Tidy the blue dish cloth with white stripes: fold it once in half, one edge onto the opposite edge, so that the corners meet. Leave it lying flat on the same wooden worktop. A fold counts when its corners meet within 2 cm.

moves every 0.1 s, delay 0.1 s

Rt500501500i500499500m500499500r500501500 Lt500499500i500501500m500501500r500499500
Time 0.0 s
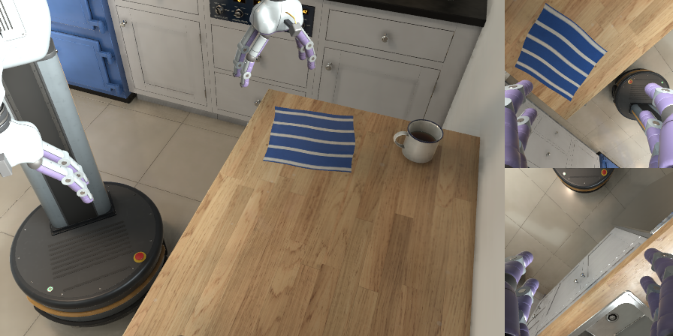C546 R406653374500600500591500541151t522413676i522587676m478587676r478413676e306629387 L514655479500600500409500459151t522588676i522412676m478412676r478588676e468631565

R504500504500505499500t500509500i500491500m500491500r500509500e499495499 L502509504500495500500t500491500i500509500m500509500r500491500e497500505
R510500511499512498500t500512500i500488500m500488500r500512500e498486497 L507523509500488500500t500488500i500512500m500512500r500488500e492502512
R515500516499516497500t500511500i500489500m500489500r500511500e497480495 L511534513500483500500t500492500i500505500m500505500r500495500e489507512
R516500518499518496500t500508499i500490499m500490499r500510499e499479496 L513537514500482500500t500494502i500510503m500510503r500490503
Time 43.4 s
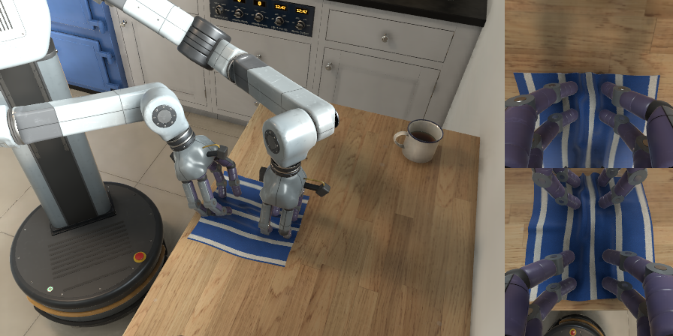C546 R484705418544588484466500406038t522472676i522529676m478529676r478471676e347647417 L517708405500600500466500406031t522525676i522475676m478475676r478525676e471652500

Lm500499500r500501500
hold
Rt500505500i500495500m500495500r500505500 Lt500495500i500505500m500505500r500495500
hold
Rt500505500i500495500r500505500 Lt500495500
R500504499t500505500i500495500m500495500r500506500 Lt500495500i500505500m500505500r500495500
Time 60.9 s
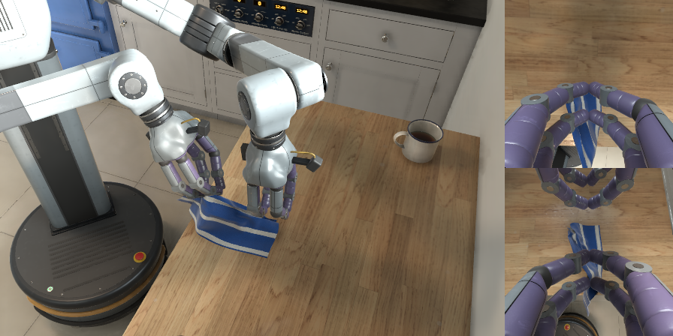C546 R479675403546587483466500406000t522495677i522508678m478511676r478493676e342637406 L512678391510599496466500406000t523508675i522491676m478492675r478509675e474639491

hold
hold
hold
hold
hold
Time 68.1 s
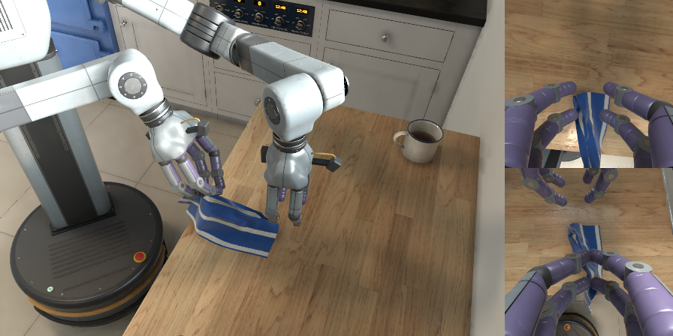C546 R479675403546587483466500406000t522495677i522508678m478511677r478493676e342637406 L521683396504600499477500403046t523533676i522468677m478468676r478532677e474638491

L514519514500493503500
L506509506m500500499
Lt500499500i500501500m500501500
Lr500499500
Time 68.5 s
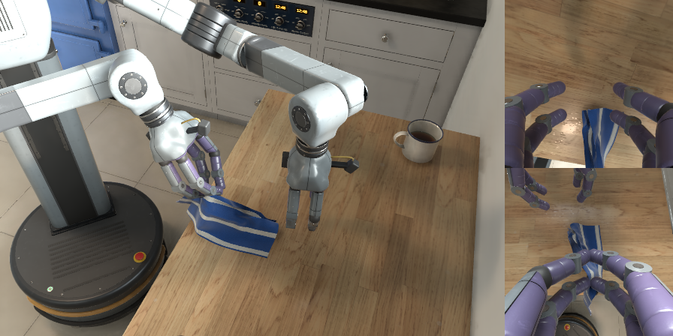C546 R479675403546587483466500406000t522495677i522508678m478511677r478493676e342637406 L528691402499600500486500401065t523542676i522458676m478458676r478542676e475639493

hold
Li500501500
Lm500501500
hold
hold
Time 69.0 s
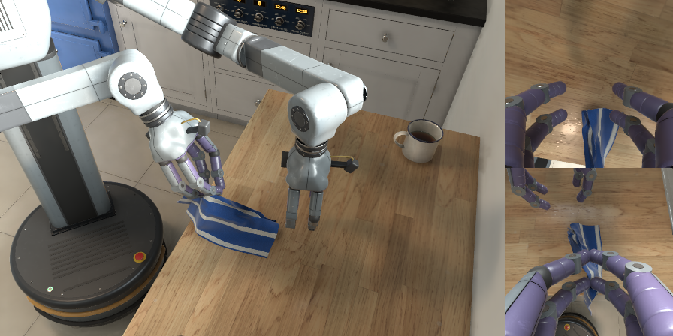C546 R479675403546587483466500406000t522495677i522508678m478511677r478493676e342637406 L528691402500600500486500401063t523541676i522459676m478459676r478541676e475639493

hold
hold
hold
hold
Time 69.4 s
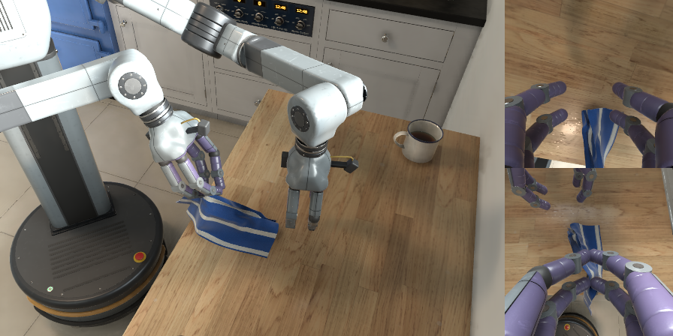C546 R479675403546587483466500406000t522495677i522508678m478511677r478493676e342637406 L528691402500600500486500401063t523541676i522459676m478459676r478541676e475639493

hold
hold
hold
hold
hold
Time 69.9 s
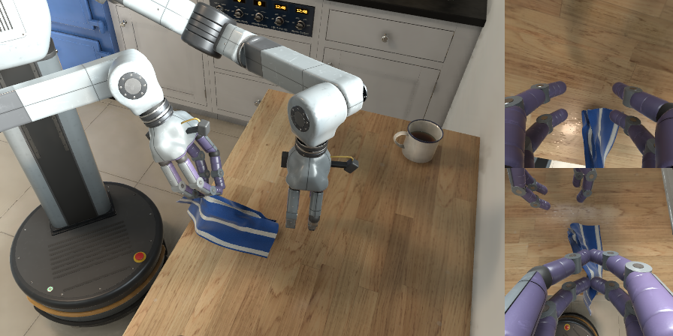C546 R479675403546587483466500406000t522495677i522508678m478511677r478493676e342637406 L528691402500600500486500401063t523541676i522459676m478459676r478541676e475639493

hold
hold
hold
hold
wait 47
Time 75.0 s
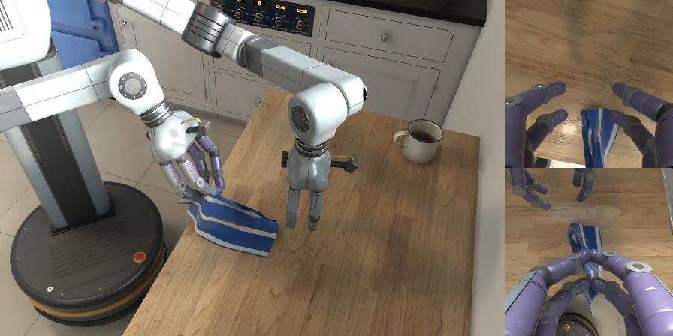C546 R479675403546587483466500406000t522495677i522508678m478511677r478493676e342637406 L528691402500600500486500401063t523541676i522459676m478459676r478541676e475639493

hold
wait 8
L490500504494497497500t500495500i500505500m500505500r500495500
L479500508488495495500e508513550
L473500511486495494500
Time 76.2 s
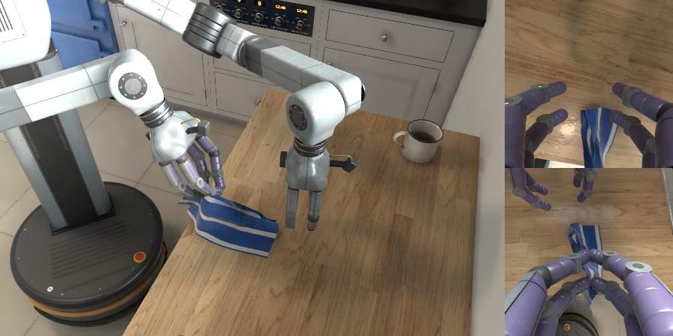C546 R479676403546587483466500406000t522495677i522508678m478511677r478493676e342637406 L526691402502600496488497401061t523540676i522460676m478460676r478541676e475641497

L472499510486494495500t500497499i500504499m500504499r500496499
L472501509486494495500t500493498i500510498m500510498r500490498
L473504508485494495500t500499500i500501500m500500501r500499500
L473507508485495495500i500498501m500498501e502483550
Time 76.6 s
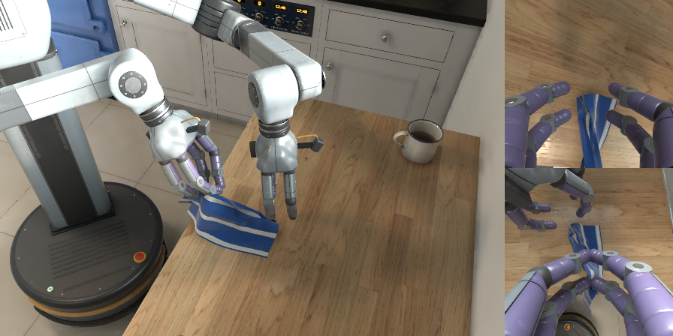C546 R479675403546587483466500406000t522495677i522508678m478511677r478493676e342637406 L515691405513596476496477403048t523534675i522466675m478467675r478534675e477643522

L474510507487495496500e504472541
L485515501492497498500
L497519493
R500501498 L504520490
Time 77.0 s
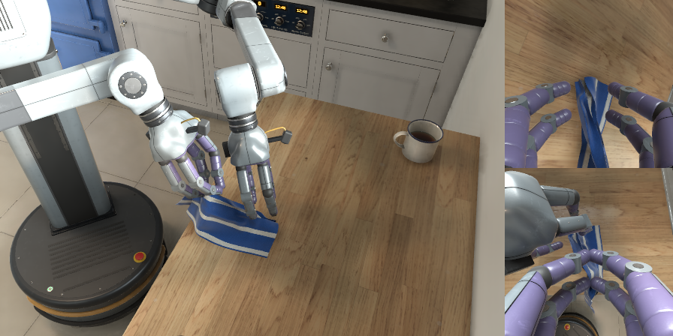C546 R479675403546587483466500406000t522495677i522508678m478511677r478493676e342637406 L506696407522589461500460408050t523535676i522465676m478465676r478535675e478636538

L504516492
L502508497
hold
L499499501
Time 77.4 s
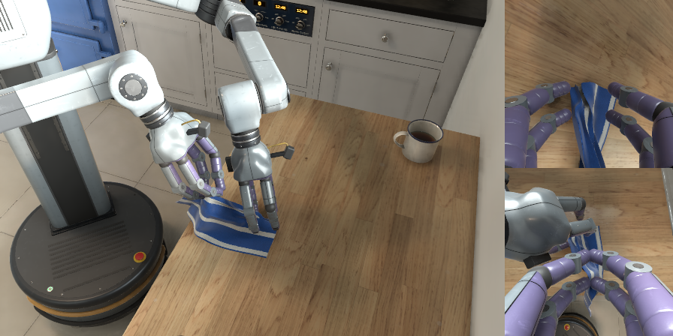C546 R479676403546587483466500406000t522495677i522508678m478511677r478493676e342637406 L507702404521590461500460408051t523535676i522465676m478465676r478535675e477641535

hold
hold
hold
hold
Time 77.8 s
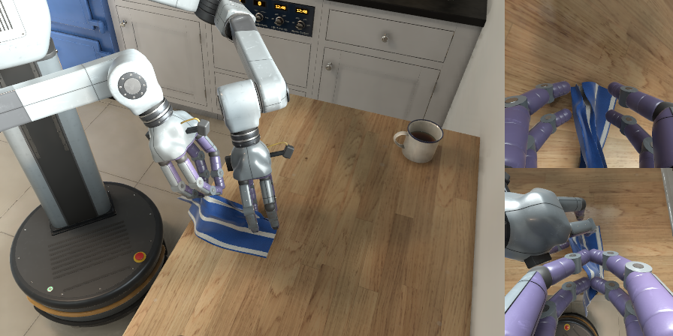C546 R479675403546587483466500406000t522495677i522508678m478511677r478493676e342637406 L507702404521589461500460409051t523535676i522465676m478465676r478535675e477641535

hold
L500500499
L500500499
R500500500
